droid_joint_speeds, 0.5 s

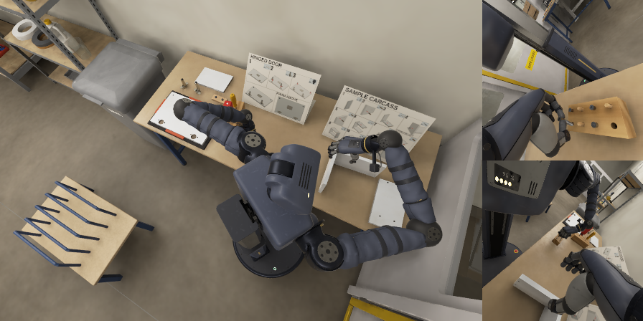R joints 86 22 -71 102 117 -82 -46, 384 28 306, 0 1 -100, -60 80 0, 68, tips 15 6 125, 21 88 125, 4 88 125, -13 89 122, -28 91 109. L joints 75 120 -118 132 -65 59 45, 149 347 77, 24 -15 -96, 48 88 -2, 0, tips 17 -36 106, 19 -53 108, 7 -45 63, -10 -42 57, -22 -42 51. Torso joints 721. Base. Camera -95 -177 1282, 11 40 -91, 86 -50 -11

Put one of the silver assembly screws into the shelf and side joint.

[0.00, 0.00, 0.00, 0.00, 0.00, 0.00, 0.00, 0.30, 0.000, 0.000, 0.000, 0.000, 0.000, 0.000, 0.000, 0.000, 0.000, 0.000, 0.000, 0.000, 0.000, 0.000, 0.000, -0.02, 0.08, 0.09, 0.05, 0.03, 0.07, 0.01, 1.00, 0.000, 0.000, 0.000, 0.000, 0.000, 0.000, 0.000, 0.000, 0.000, -0.001, -0.002, -0.002, 0.000, 0.000, 0.000, 0.000, 0.000, 0.000, 0.000]
